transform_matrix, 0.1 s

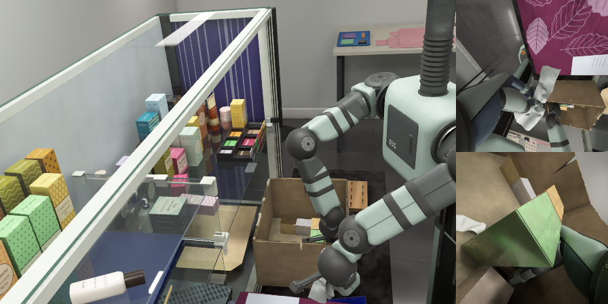R 241 -169 53, -12 5 -99, -38 -93 0, 81, tips 13 -11 103, 18 88 105, 3 90 105, -11 90 102. L 416 226 359, 4 -93 -36, 56 -28 78, 0, tips 10 -36 104, 19 -41 105, 3 -42 107, -10 -38 102. Base. Camera 702 966 1093, -11 -88 -46, -98 19 -11
right matrix: 0.919 -0.376 -0.123 0.241 -0.372 -0.927 0.050 -0.169 -0.133 0.000 -0.991 0.053; gripper: 0.081; thumb: 0.013 -0.011 0.103; index: 0.018 0.088 0.105; middle: 0.003 0.090 0.105; ring: -0.011 0.090 0.102
left matrix: 0.831 0.555 0.043 0.416 0.232 -0.275 -0.933 0.226 -0.506 0.785 -0.357 0.359; gripper: 0.000; thumb: 0.010 -0.036 0.104; index: 0.019 -0.041 0.105; middle: 0.003 -0.042 0.107; ring: -0.010 -0.038 0.102
base: 0.000 0.000 0.000

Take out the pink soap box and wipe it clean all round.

right matrix: 0.919 -0.375 -0.122 0.241 -0.372 -0.927 0.049 -0.168 -0.131 0.000 -0.991 0.048; middle: 0.003 0.090 0.106; ring: -0.011 0.089 0.102
left matrix: 0.831 0.555 0.043 0.416 0.232 -0.275 -0.933 0.226 -0.506 0.785 -0.358 0.359; thumb: 0.017 -0.063 0.088; index: 0.015 -0.024 0.096; middle: 0.004 -0.029 0.099
